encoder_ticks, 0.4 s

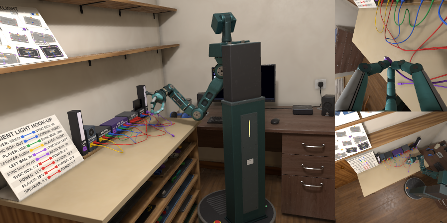R joints -47 26 111 80 -86 138, 214 454 981, -43 58 -69, 42 -55 -72, 3, tips 0 -13 152, 8 5 149, -7 4 148. Torso joints 575. Base. Camera -1474 967 1426, 91 -33 -25, -36 -93 -9
1514,2349,3315,2956,1070,3622,3,0,-13,152,8,5,149,-7,4,148,575,0,0,2048

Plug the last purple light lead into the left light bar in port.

1510,2349,3313,2958,1069,3621,2,0,-12,152,-4,-2,141,8,-5,136,575,0,0,2041
